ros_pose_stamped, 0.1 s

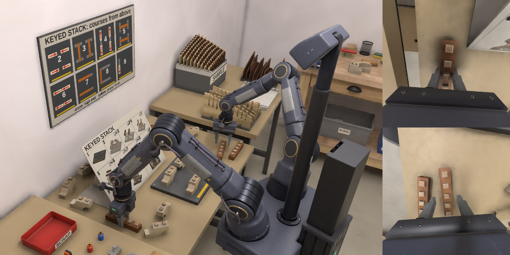R 499 -292 60, 0 -1 -100, 88 48 0, 52. L 462 384 17, 0 0 -100, 28 -96 0, 29. Base. Camera -399 1062 1105, 54 -66 -52, -75 -66 6
right_pose: {position: {x: 0.4985, y: -0.2922, z: 0.0602}, orientation: {x: 0.511, y: 0.859, z: -0.002, w: 0.003}}
right_gripper: {position: 0.0521}
left_pose: {position: {x: 0.4615, y: 0.3842, z: 0.0172}, orientation: {x: 0.990, y: 0.140, z: 0.000, w: 0.001}}
left_gripper: {position: 0.0289}
base: {forward: 0.0000, left: 0.0000, turn_left: 0.000}

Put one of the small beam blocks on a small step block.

right_pose: {position: {x: 0.4985, y: -0.2923, z: 0.0601}, orientation: {x: 0.511, y: 0.859, z: -0.002, w: 0.003}}
left_pose: {position: {x: 0.4616, y: 0.3848, z: 0.0224}, orientation: {x: 0.990, y: 0.140, z: 0.000, w: 0.001}}
left_gripper: {position: 0.0002}
